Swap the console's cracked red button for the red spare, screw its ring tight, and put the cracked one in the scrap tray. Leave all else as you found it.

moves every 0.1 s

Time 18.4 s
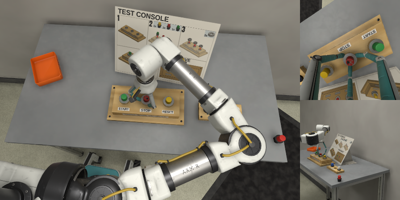C568 R496703332500600500453500588040t500473698i523513699m477514699e562643274

R499498500500505500500t500499500i501500500m499500500
R499498499500509500500t500499500i501501500m499501500
R499498499500521500500t500499500i501502500m499501500
R499498499500535500500t500499500i501502500m499501500e501498496
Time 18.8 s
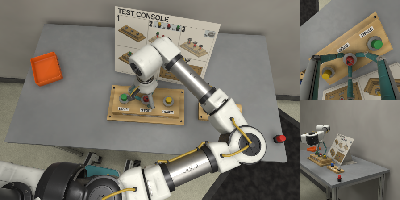C568 R496703332499600500465500594046t500471699i525515699m475515699e562643274

R499499499500551500500t500495500i505503500m495503500
R499499499500562500500t500494500i506503500m494503500
R499499499500568500500t500496501e501497496
R499499499500571500500t500498501
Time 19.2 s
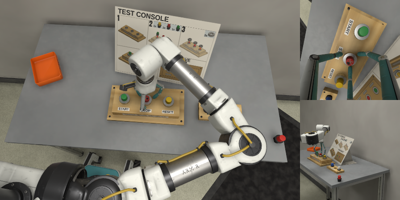C568 R496703332500600500528500596058t500465699i531518699m470518699e562642273

R499499499500573500500
R499499499500573500500
R499499499500573500500
R499499499500573500500e500498498
